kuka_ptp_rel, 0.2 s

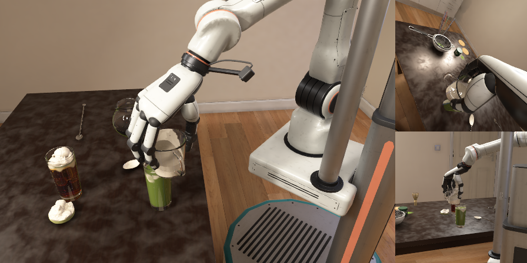R joints -74 -7 114 -14 41 -12, 196 518 228, 8 -1 -100, 23 97 0, 71, tips 22 19 177, 31 109 178, 5 113 178, -18 106 172, -39 105 155. Torso joints 380. Camera -242 927 671, 55 -64 -54, -76 -65 -1

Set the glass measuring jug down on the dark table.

PTP_REL {A1 -4.77, A2 2.38, A3 -1.71, A4 -13.92, A5 2.93, A6 19.18}
GRIP(56.6)
